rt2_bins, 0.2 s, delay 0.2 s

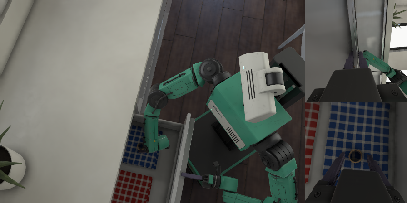R 434 -192 487, 33 -33 -88, -71 -71 0, 60. L 349 72 666, 73 -68 0, 0 0 100, 13. Camera 536 91 2074, -18 -28 -94, -85 53 0

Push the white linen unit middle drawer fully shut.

0 122 133 164 128 128 128 63 128 128 128 128 128 128 255
